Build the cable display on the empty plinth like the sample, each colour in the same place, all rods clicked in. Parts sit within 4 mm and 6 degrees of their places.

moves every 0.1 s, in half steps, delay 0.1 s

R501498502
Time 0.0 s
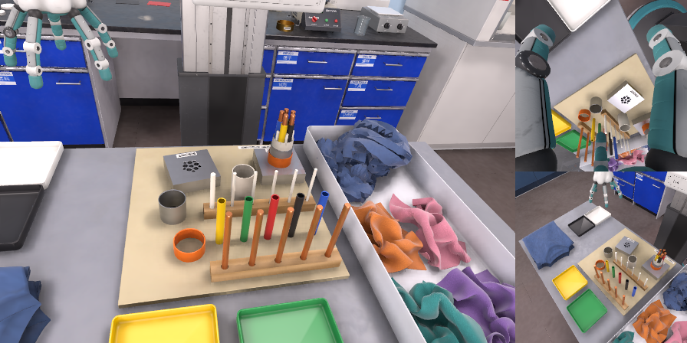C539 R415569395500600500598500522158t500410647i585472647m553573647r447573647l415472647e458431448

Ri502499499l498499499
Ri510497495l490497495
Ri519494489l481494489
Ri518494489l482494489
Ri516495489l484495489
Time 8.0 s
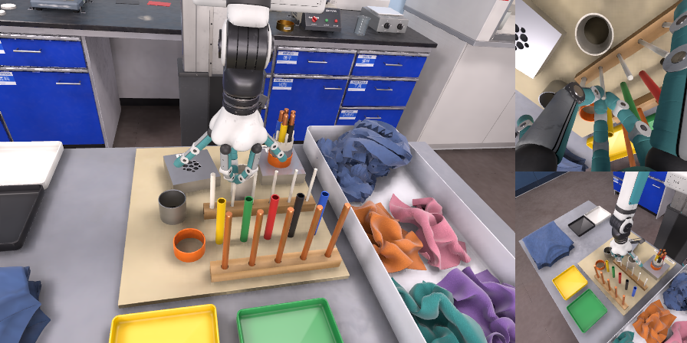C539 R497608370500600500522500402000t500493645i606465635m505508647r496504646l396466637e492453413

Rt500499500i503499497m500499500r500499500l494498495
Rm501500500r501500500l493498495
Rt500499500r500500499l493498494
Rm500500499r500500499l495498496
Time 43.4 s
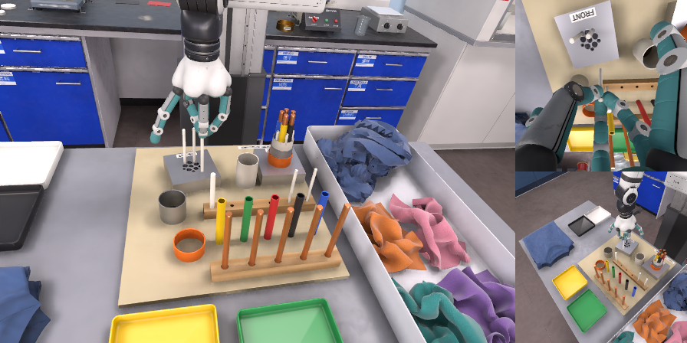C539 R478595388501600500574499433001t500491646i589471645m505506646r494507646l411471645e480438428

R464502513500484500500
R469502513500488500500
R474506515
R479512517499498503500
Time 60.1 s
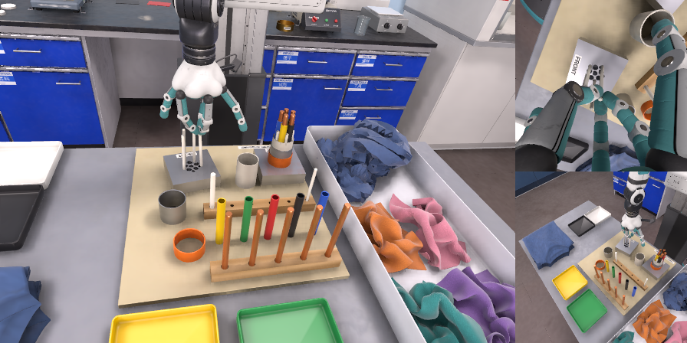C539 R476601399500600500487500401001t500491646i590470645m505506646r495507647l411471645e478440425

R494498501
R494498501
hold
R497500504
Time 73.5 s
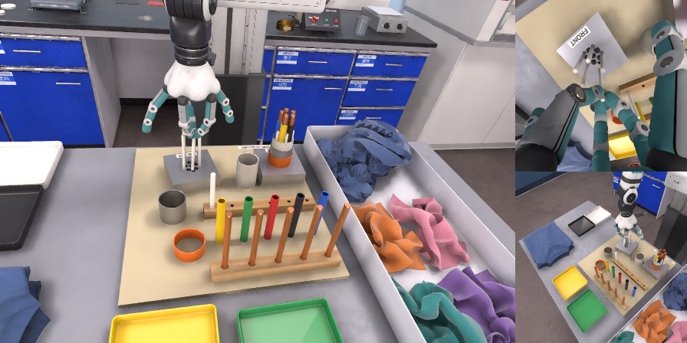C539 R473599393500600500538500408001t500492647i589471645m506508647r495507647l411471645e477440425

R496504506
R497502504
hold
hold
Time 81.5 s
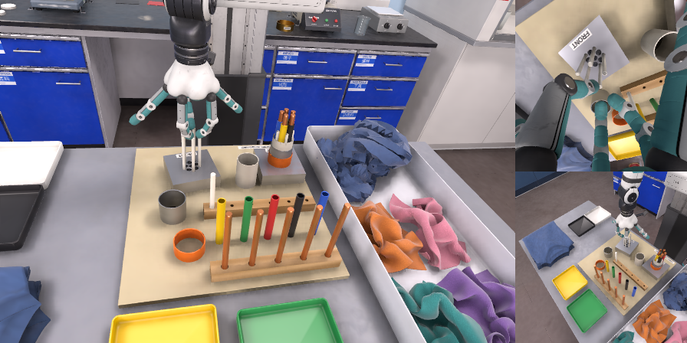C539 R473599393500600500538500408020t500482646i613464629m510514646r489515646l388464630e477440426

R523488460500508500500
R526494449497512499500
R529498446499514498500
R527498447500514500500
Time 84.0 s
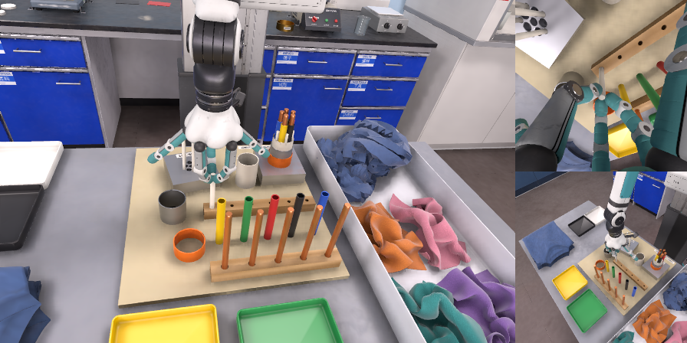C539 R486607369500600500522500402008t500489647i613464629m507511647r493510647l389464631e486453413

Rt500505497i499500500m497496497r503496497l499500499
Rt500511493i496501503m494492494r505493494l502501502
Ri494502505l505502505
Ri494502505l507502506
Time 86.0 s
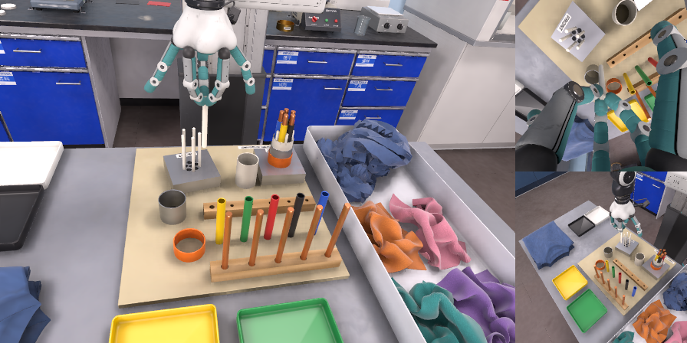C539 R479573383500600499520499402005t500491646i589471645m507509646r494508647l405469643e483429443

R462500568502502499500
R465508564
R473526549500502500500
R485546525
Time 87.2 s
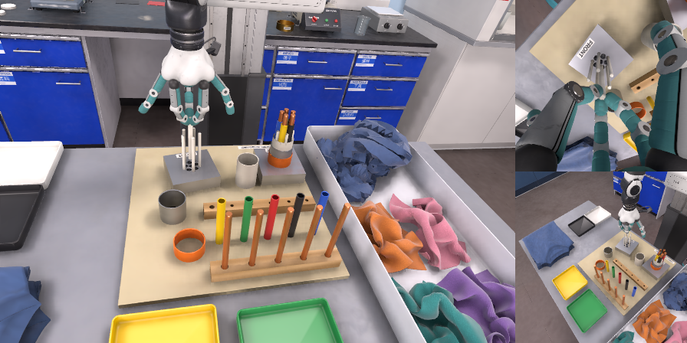C539 R470596398500600500519500402005t500491646i589471645m507509647r494508647l405469643e476436431

R499516503
R502512504
R501506502
hold
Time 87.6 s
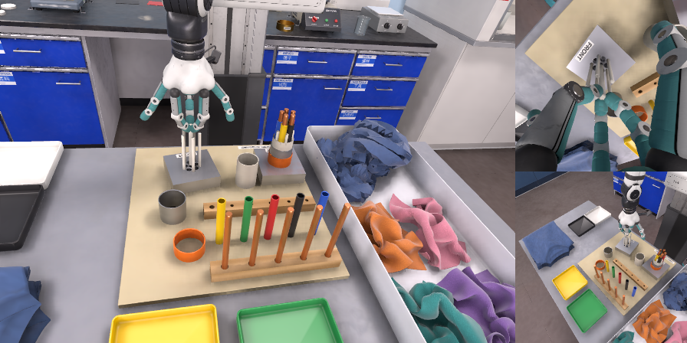C539 R471599399500600500519500402005t500491646i589471645m507509647r494508647l405469643e475439427

hold
hold
R497500504500492500500
R497502504500484500500
R497502504500480500500
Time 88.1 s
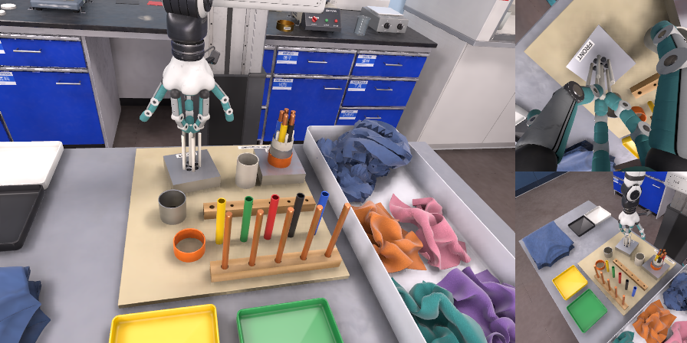C539 R470600399500600500523500403005t500491646i589471645m507509647r494508647l405469643e475439427

R497504504500478500500
R499504503500480500500
R499504503500486500500
R498504501500492500500
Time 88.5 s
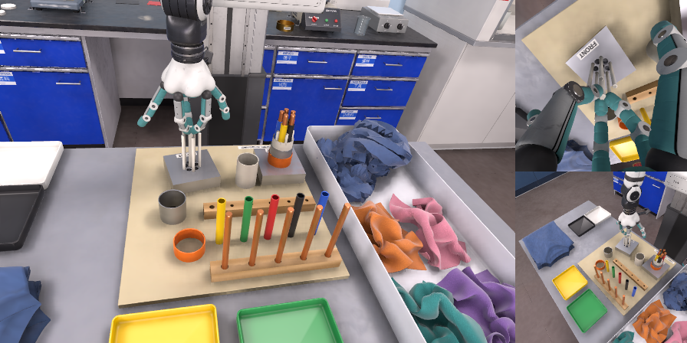C539 R470601399500600500537500407005t500491646i589471645m507509647r494508647l405469643e475440426

R498502501500496500500
R499502503
R500502504
R499502503
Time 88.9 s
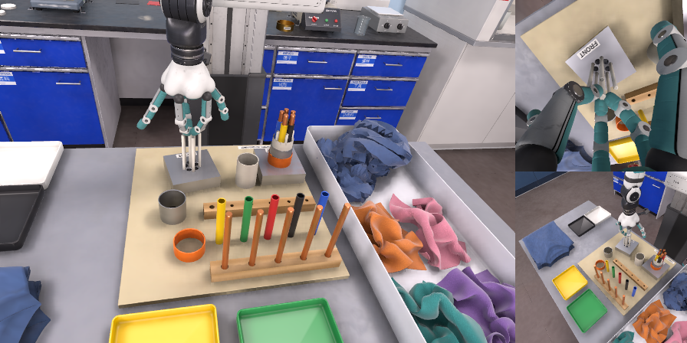C539 R470602399500600500539500408005t500491646i589471645m507509646r494508647l405469643e475441425

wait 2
R499498503
Rt501509495m495492495r505494495l496499498
Rt500503498m498497498r502498498l499500499
Rt500499500m500501500r500501500l501500500
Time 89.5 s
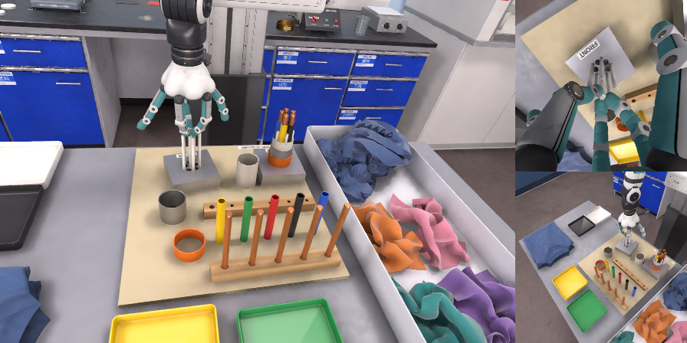C539 R470602399500600500539500408005t500490646i589471645m507509647r494508647l404469643e475441425

Rl502500501
Rm501501500r500501500l503501502
Rt500499500r499501500
Rt500498500i504499498m501501500r498502500l498500499
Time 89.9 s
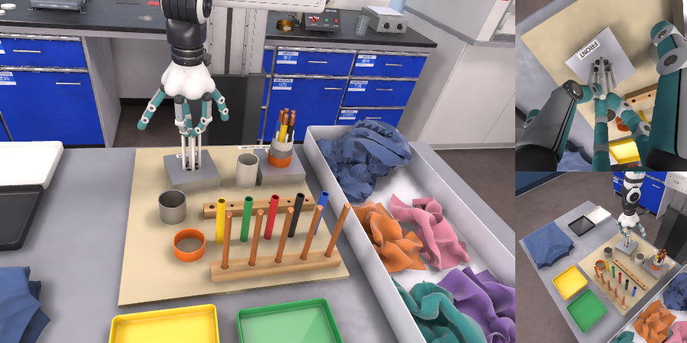C539 R470602399500600500539500408009t500489647i589471645m508511647r493510647l406469644e475441425

Rt500497499
Rt500498500i507498496l493498495
Rt500499500i513496492l490496493
Ri513496492l487495490
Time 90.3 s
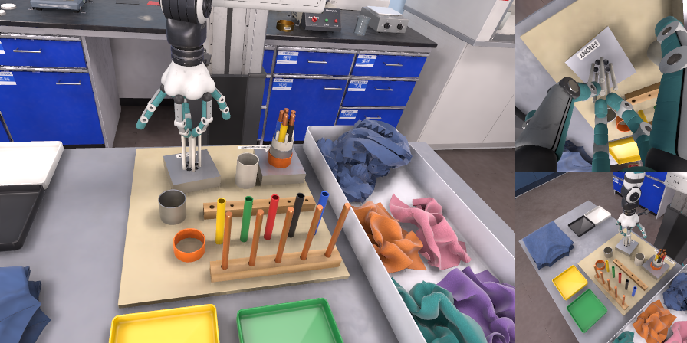C539 R470602399500600500539500408013t500486647i594469642m509512647r492511647l402469641e475441425

R501498502i510497494
R501496502i509497493l494498495
R501490502i507497494l496499496
R501488502l496499496
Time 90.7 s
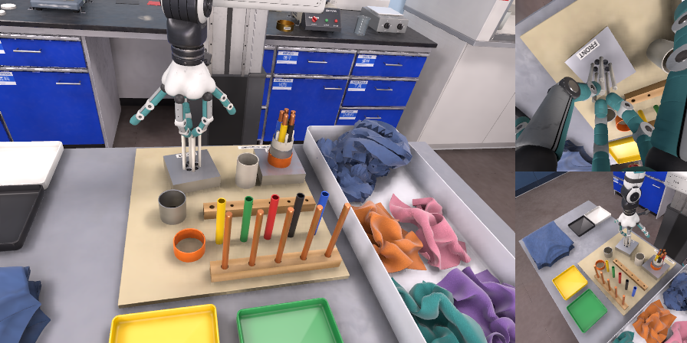C539 R470602399500600500539500408013t500486647i608465633m509512647r491512647l391464633e475441425

R500486500i503499498
R498488501i502500499l497499498
R498492501
Rl497499497
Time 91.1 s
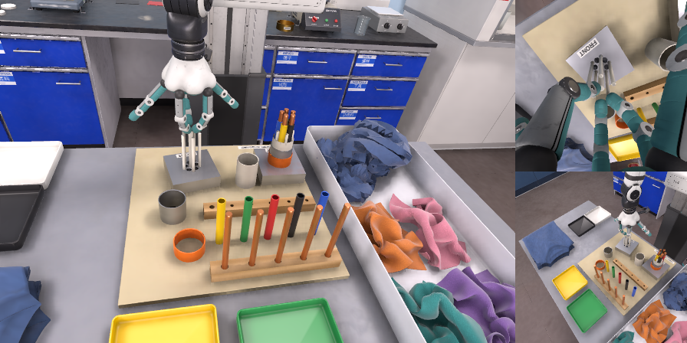C539 R471599399500600500539500408013t500486647i613463629m509512647r491512647l390464632e475439427

hold
R499498503
Rt500502500m498498500r501498500
Rt500505500m497495500r503495500
R499500503t500505500m497495500
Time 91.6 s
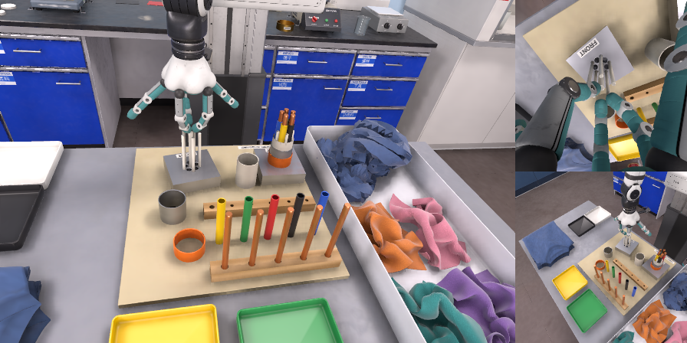C539 R471599399500600500539500408012t500486647i613464629m509512647r492511647l388463630e475439428

Rt500505500m496495499r504495499
Rt500505500m495494502r505494502
Rm495495501
Rt500505498i499500500m495495495r506495495l501500501
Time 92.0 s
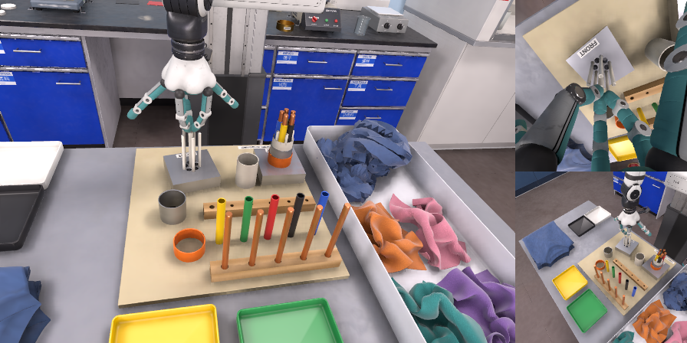C539 R471599399500600500539500408002t500492647i613464629m507507650r493507649l388463630e475439427

R499500503t500509495i497501503m490489493r510489493l505502504
R498504505t500514491i494502505m488487491r512487491l506502505
R500504504i494502505l506502505
R499504503i494502505m488487491r512487491l506502505
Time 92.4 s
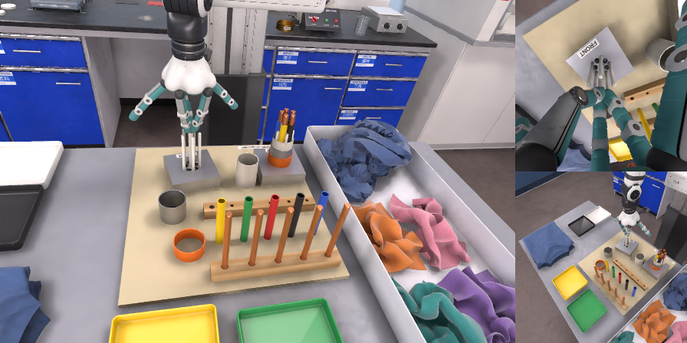C539 R471600399500600500539500408000t500495646i610464632m506505650r494505650l392465633e475439427

R499504503i494502505l506502505
R499504503i494502504l506502504
R499502503i494502504l506502504
R498502501i494502504l507502504
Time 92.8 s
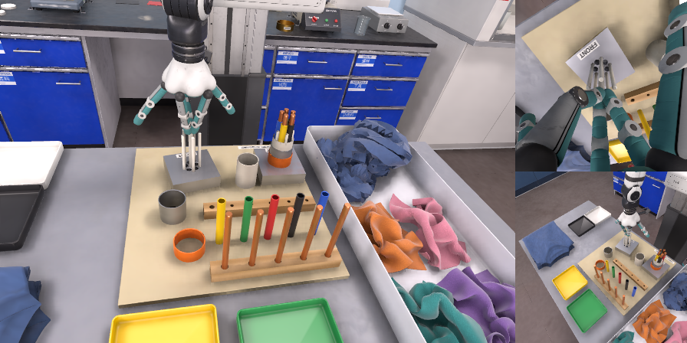C539 R471601399500600500539500408000t500495646i602467638m506504650r494504650l398467638e475440426

R498502501i493502504l507502504
R498502501l506502503
R499504503i496501502l505502503
R499506503i496501502l504502502
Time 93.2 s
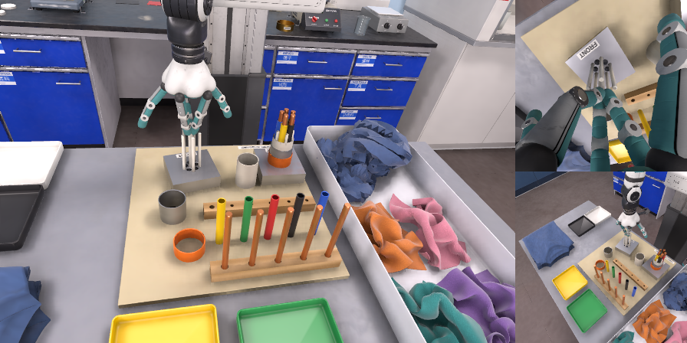C539 R470601399500600500539500408000t500495646i594469643m506504650r494504650l406470643e475440426

Ri496501502
R499504503
R499506503i498501501l501500500
hold
R498498501
Ri499500500
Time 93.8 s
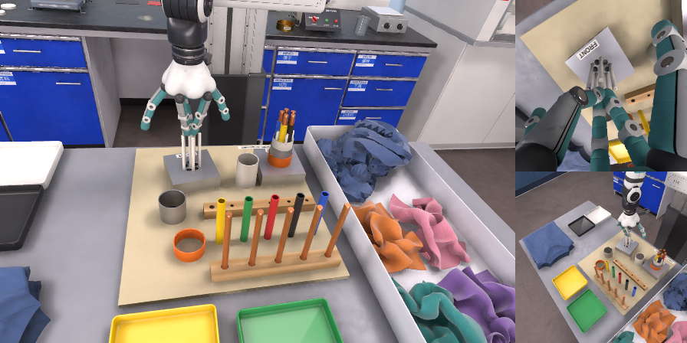C539 R471602399500600500539500408000t500495646i590471645m506504650r494504650l411471645e475441425

R499502503
hold
R499500503
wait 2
R499500503500498500500t500508494i506498497m491491493r510492493l495498498
R499498503t500499498i516495491m498502498r503500496l487496493
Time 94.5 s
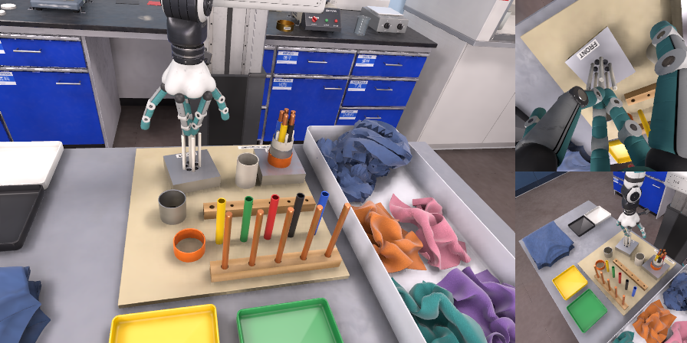C539 R470601399500600500539500408000t500495646i589471645m506504650r494504650l411471645e475441426

Rt500492500i515495491m501506496r500505497l483494489
Rt500492501i515495489m503509498r499506496l484495489
R499502503i511496491m503508500r498506498l488496491
R499504503t500497501m501504499l493498494
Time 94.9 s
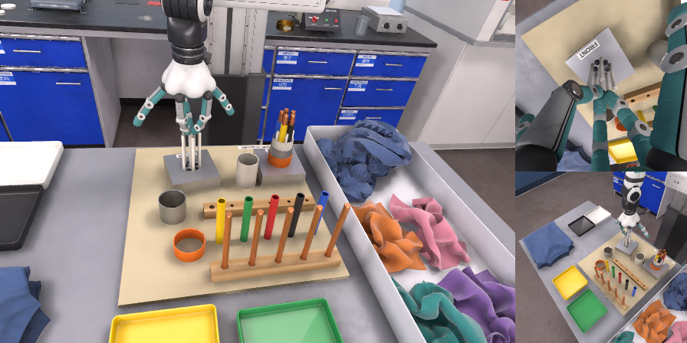C539 R470601399500600500540500408005t500489646i605466636m507508647r493507647l395466635e475441426

R499504503l497499497
R501504502r500501500
R499504503i501500499l496499496
R499504503l496499496
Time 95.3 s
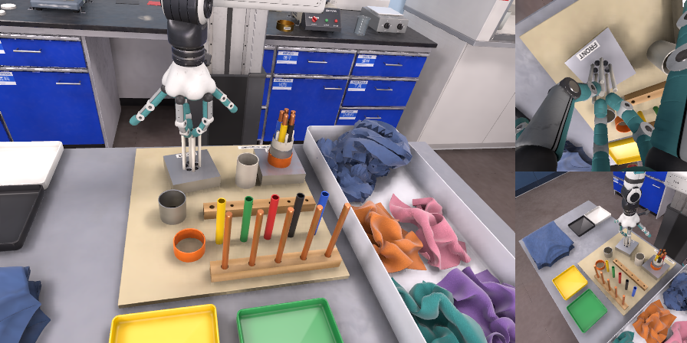C539 R471603399500600500540500408012t500486647i612463630m508512646r492511647l390464632e475441425

R499504503
hold
R499502503
R499502503
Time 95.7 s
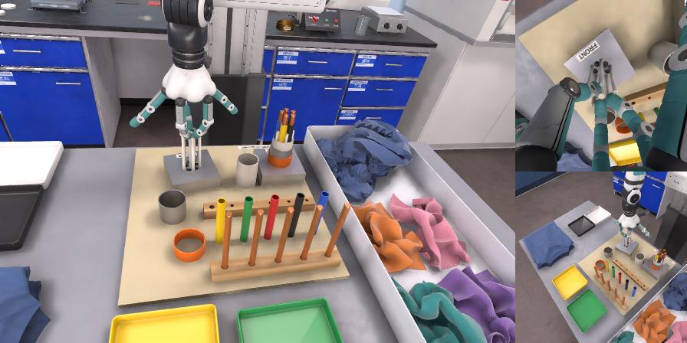C539 R471604399500600500540500408012t500486647i613463629m508512646r492511646l389464631e475442424

hold
hold
Rt500502500m500499500r501499500l498499498
Rt500505500m498496500r503496500
R500498500t500505500
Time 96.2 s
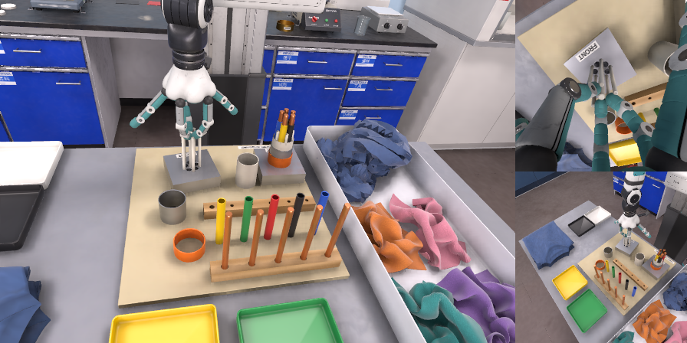C539 R471604399500600500540500408011t500487647i613463629m508511646r492511647l390464631e475443423

Rt500505500m497496500r500500499
Rt500503498m498499499r502498498
Rt500508495i496501503m496495496r505494496l501500500
R498500501t500510493i494502505m495493494r506492495l504501503
Ri494502505l506502505
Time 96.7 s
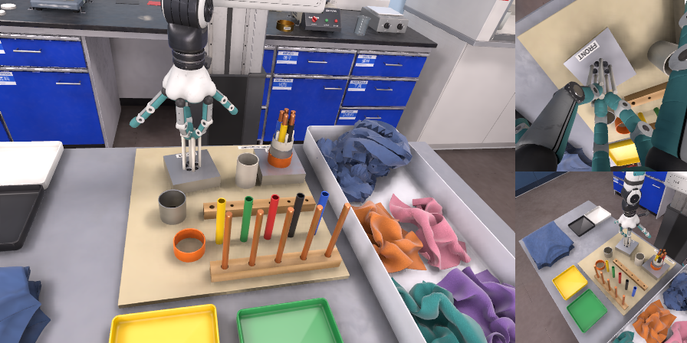C539 R471604399500600500540500408007t500490647i612463630m507509647r493510647l390464632e475443423

Ri494502505m495494496l505502504
Rt500509495i494502505l503501502
Ri494502504l502500501
Ri494502504
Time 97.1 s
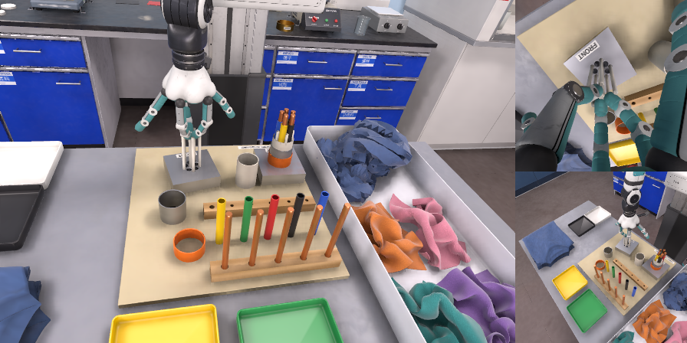C539 R471604399500600500540500408006t500490646i604466636m507509646r493509646l400468640e475443423

Ri494502504l498499499
Ri494502504
R499498503i493502504
R499496503i493502504
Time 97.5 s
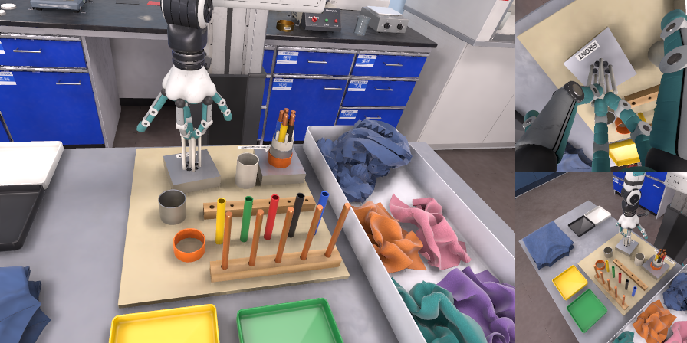C539 R471604399500600500540500408006t500490647i597468641m507509646r493509646l402468641e475443423

hold
Ri496502502
R498496501t500510494m494493495l500501500
R498494501t500509494m494494495
R499498503t500510494m494493495l501501501
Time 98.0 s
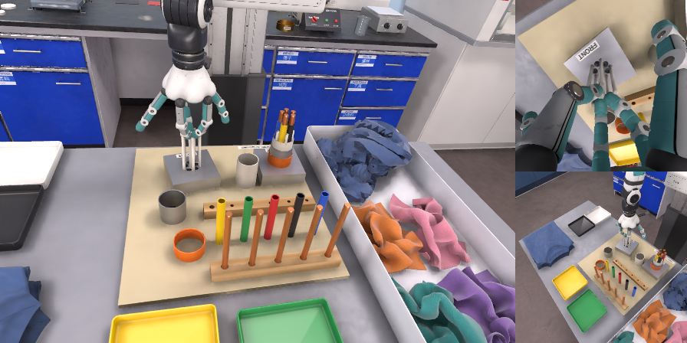C539 R470604399500600500540500408006t500490647i589471645m507509647r493509646l401468640e475442423

Rt500509495m494494495l502501501
Rl502500501
Rl501500500
Rl502500501
Rl503501502
Rm495494496r505494496l504501502
Rt500504498m498497498r502497498l501500500
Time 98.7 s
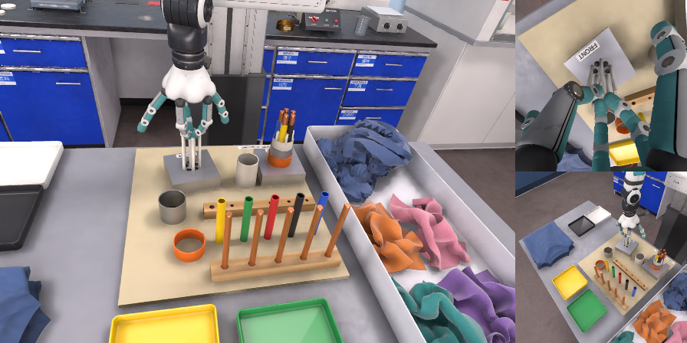C539 R470604399500600500540500408006t500490646i589471645m507509646r493509646l404469642e475442423

Rt500499500m500501500r499500500l498499499
hold
Rm500501500r500501500
Rt500499500m500501500r500501500
Rm501501500r499501500
hold
Rt500499500i502499499l499500499
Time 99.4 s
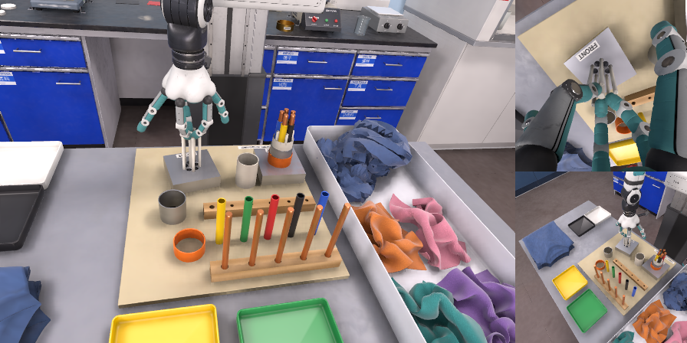C539 R470604399500600500540500408010t500488647i589471645m508511647r492511647l403468642e475442424

R500496500i503499499l498500498
R500490500m500499500
R499480503i506498497l495498497
R498472505t500499500i512496492l491497493
R498476505i513496492m499500500l490497492
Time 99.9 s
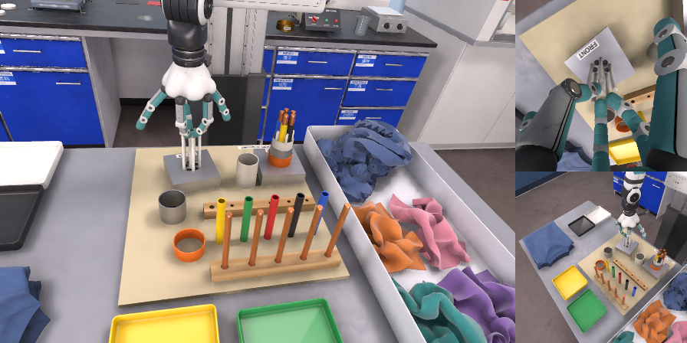C539 R471602399500600500540500408011t500487647i593470644m509511647r492511647l400468640e475441425

R498488501i512496491m500501500l492498493
Ri510497492l491497492
Ri504498496
Ri503499498
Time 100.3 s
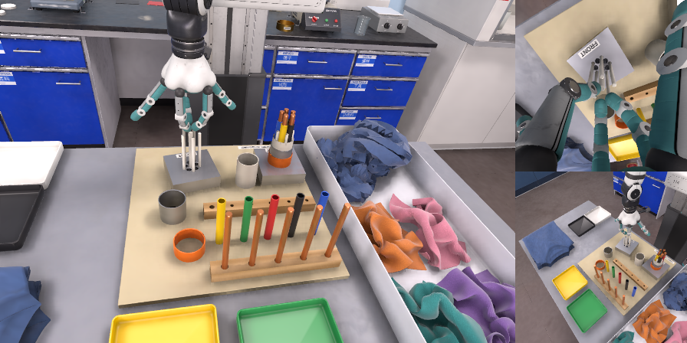C539 R470599399500600500540500408012t500486647i607465635m508511647r492511647l392465634e475439428

R501492502t500497500i503499498m502503500r498503500
R500484500t500494500i504499497m503505500r497505500
R501472497i504499496
R500460496r498503500
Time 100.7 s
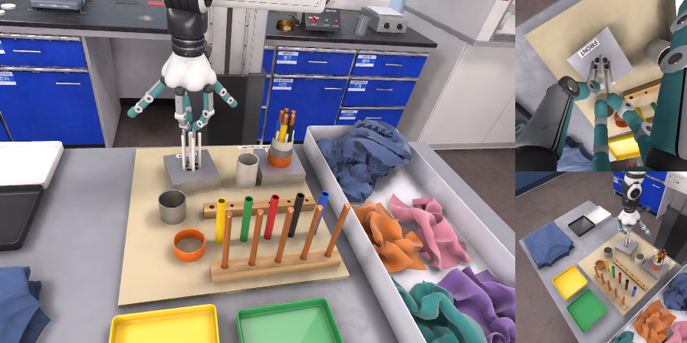C539 R471597399500600500540500408017t500483647i610464632m510513647r490513647l388464630e476438429

R504452485m501501500
R511448468500502500500
R519458448500504500500
R525478432500508500500
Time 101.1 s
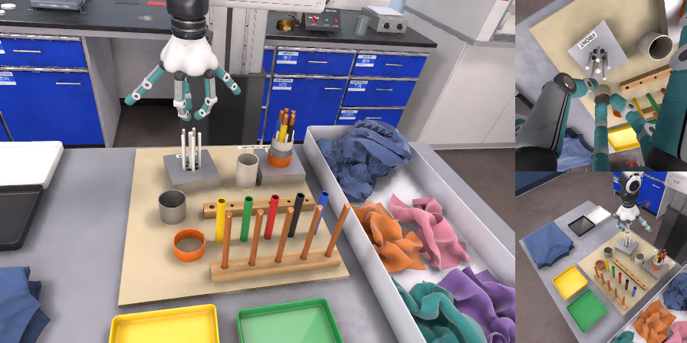C539 R472588395500600500540500408023t500480647i613464629m511516647r489516647l388464630e478432436

R529496423500508500500
R532502420500508500500
R531500418499510498500
R528498417497510499500
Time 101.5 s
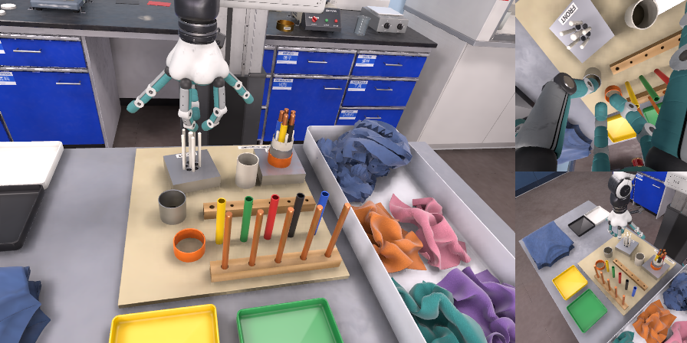C539 R478585379500600500534500406024t500480647i613464629m512516647r488516647l388464630e482436431

R529498419498510501500
R533496422500508500500
R532496424499508498500
R530498430497508499500
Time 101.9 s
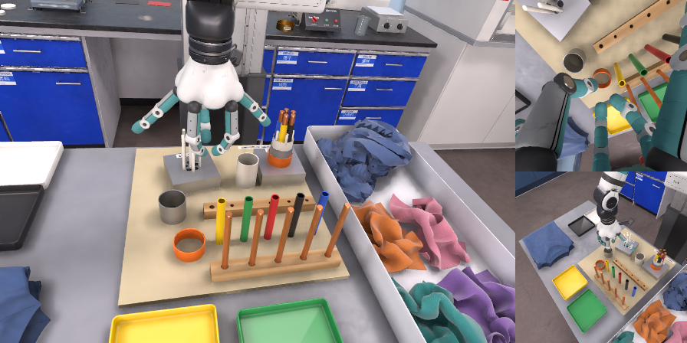C539 R485585360499600500527500404024t500480647i613464629m512516647r488516647l388464630e485442423

R527500433497506499500
R527500438500504500500
R523500442
R521502447
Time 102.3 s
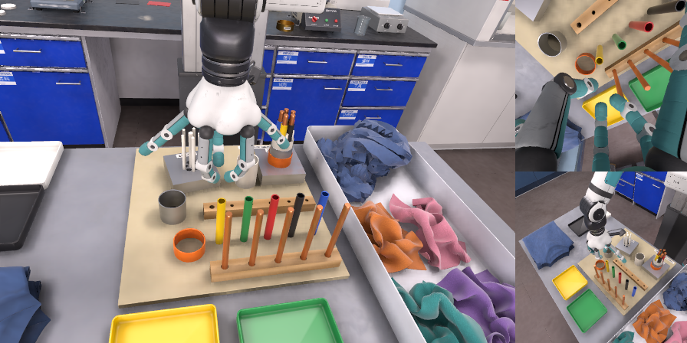C539 R492585345500600500522500403024t500480647i613464629m512516647r488516647l388464630e489449416

R516510456497500499500
R513522467
R507530479
R504532489
